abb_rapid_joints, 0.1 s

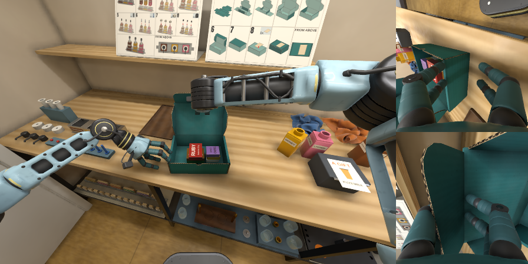R joints 121 17 -112 98 60 -67 -87, 607 -18 220, 83 -1 -56, -56 1 -83, 11, tips 18 -13 129, 19 15 130, -19 13 129, -19 -12 129. L joints 49 62 -52 110 -73 68 125, 441 141 60, 1 -69 -72, 0 72 -69, 58, tips 19 37 131, 19 -37 131, -19 -37 131, -19 37 131. Torso joints 569. Base. Head 0 43. Camera 132 0 495, 73 0 -68, 0 -100 0
T_ROB_R: MoveAbsJ [120.5,17.0,-111.9,97.7,59.7,-67.3,-87.4], vmax, fine, tool0;
T_ROB_R: g_MoveTo 11.0;
T_ROB_R: Set_thumb [18.4,-12.7,129.4];
T_ROB_R: Set_index [18.6,14.5,129.7];
T_ROB_R: Set_middle [-18.6,12.8,128.7];
T_ROB_R: Set_ring [-18.6,-11.9,128.8];
T_ROB_L: MoveAbsJ [48.9,62.4,-52.0,109.7,-72.5,68.3,125.5], vmax, fine, tool0;
T_ROB_L: g_MoveTo 57.9;
T_ROB_L: Set_thumb [18.6,36.8,131.1];
T_ROB_L: Set_index [18.6,-37.3,131.1];
T_ROB_L: Set_middle [-18.6,-36.9,131.1];
T_ROB_L: Set_ring [-18.6,37.4,131.3];
Set_torso [569.2];
Set_base [0.0,0.0,0.0];
Set_head [-0.1,43.0];

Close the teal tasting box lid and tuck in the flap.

T_ROB_R: MoveAbsJ [118.3,14.9,-117.2,99.8,41.6,-68.0,-74.8], vmax, fine, tool0;
T_ROB_R: g_MoveTo 3.2;
T_ROB_R: Set_thumb [18.4,-11.0,129.0];
T_ROB_R: Set_index [18.6,8.3,127.7];
T_ROB_R: Set_middle [-18.6,10.1,128.4];
T_ROB_R: Set_ring [-18.6,-9.5,127.9];
T_ROB_L: MoveAbsJ [49.2,61.5,-53.1,109.4,-74.5,68.9,126.3], vmax, fine, tool0;
T_ROB_L: g_MoveTo 42.8;
T_ROB_L: Set_index [18.6,-17.7,129.1];
T_ROB_L: Set_middle [-18.6,-19.0,129.2];
T_ROB_L: Set_ring [-18.6,38.2,130.6];
Set_torso [568.4];
